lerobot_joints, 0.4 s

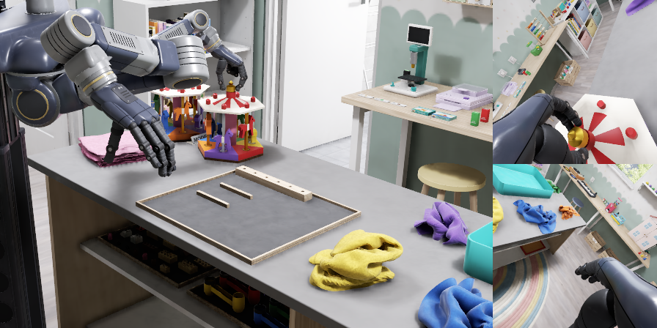R joints 3 106 62 109 -76 -112 -86, 297 -469 386, 1 0 -100, 94 -34 2, 96, tips 15 -12 123, 21 106 124, 4 106 125, -13 107 122, -28 104 102. L joints 83 73 -50 53 72 -80 -37, 404 668 229, 0 1 -100, -100 -7 0, 31, tips 14 -23 125, 23 -70 125, 6 -68 125, -10 -42 56, -22 -42 51. Torso joints 577. Base. Camera 502 -1611 816, -2 94 -35, 100 3 2
{"right_j1.pos": 3.4, "right_j2.pos": 106.0, "right_j3.pos": 61.8, "right_j4.pos": 109.0, "right_j5.pos": -76.3, "right_j6.pos": -112.1, "right_j7.pos": -86.4, "right_grip.pos": 100, "right_thumb_x.pos": 15.0, "right_thumb_y.pos": -12.1, "right_thumb_z.pos": 123.1, "right_index_x.pos": 21.1, "right_index_y.pos": 105.7, "right_index_z.pos": 124.2, "right_middle_x.pos": 4.0, "right_middle_y.pos": 106.3, "right_middle_z.pos": 125.3, "right_ring_x.pos": -12.5, "right_ring_y.pos": 106.7, "right_ring_z.pos": 121.6, "right_little_x.pos": -28.1, "right_little_y.pos": 104.4, "right_little_z.pos": 102.2, "left_j1.pos": 83.2, "left_j2.pos": 73.4, "left_j3.pos": -49.9, "left_j4.pos": 53.4, "left_j5.pos": 72.0, "left_j6.pos": -80.1, "left_j7.pos": -37.3, "left_grip.pos": 32, "left_thumb_x.pos": 14.0, "left_thumb_y.pos": -23.3, "left_thumb_z.pos": 124.6, "left_index_x.pos": 23.4, "left_index_y.pos": -69.9, "left_index_z.pos": 125.0, "left_middle_x.pos": 6.3, "left_middle_y.pos": -68.2, "left_middle_z.pos": 125.5, "left_ring_x.pos": -9.9, "left_ring_y.pos": -42.4, "left_ring_z.pos": 56.3, "left_little_x.pos": -22.0, "left_little_y.pos": -41.8, "left_little_z.pos": 51.0, "t1.pos": 576.6, "forward.pos": 0.0, "left.pos": 0.0, "turn_left.pos": 0.0}

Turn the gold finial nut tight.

{"right_j1.pos": 3.3, "right_j2.pos": 106.0, "right_j3.pos": 61.8, "right_j4.pos": 109.0, "right_j5.pos": -76.3, "right_j6.pos": -112.0, "right_j7.pos": -86.3, "right_grip.pos": 100, "right_thumb_x.pos": 14.9, "right_thumb_y.pos": -12.0, "right_thumb_z.pos": 123.1, "right_index_x.pos": 21.1, "right_index_y.pos": 105.6, "right_index_z.pos": 124.3, "right_middle_x.pos": 3.9, "right_middle_y.pos": 106.3, "right_middle_z.pos": 125.3, "right_ring_x.pos": -12.6, "right_ring_y.pos": 106.7, "right_ring_z.pos": 121.6, "right_little_x.pos": -28.2, "right_little_y.pos": 104.3, "right_little_z.pos": 102.2, "left_j1.pos": 82.6, "left_j2.pos": 68.1, "left_j3.pos": -53.5, "left_j4.pos": 71.8, "left_j5.pos": 38.5, "left_j6.pos": -81.5, "left_j7.pos": 23.2, "left_grip.pos": 33, "left_thumb_x.pos": 14.8, "left_thumb_y.pos": -26.2, "left_thumb_z.pos": 124.6, "left_index_x.pos": 23.4, "left_index_y.pos": -70.0, "left_index_z.pos": 125.1, "left_middle_x.pos": 6.3, "left_middle_y.pos": -68.5, "left_middle_z.pos": 125.4, "left_ring_x.pos": -9.8, "left_ring_y.pos": -40.2, "left_ring_z.pos": 66.4, "left_little_x.pos": -20.8, "left_little_y.pos": -39.3, "left_little_z.pos": 58.3, "t1.pos": 576.4, "forward.pos": 0.0, "left.pos": 0.0, "turn_left.pos": 0.0}
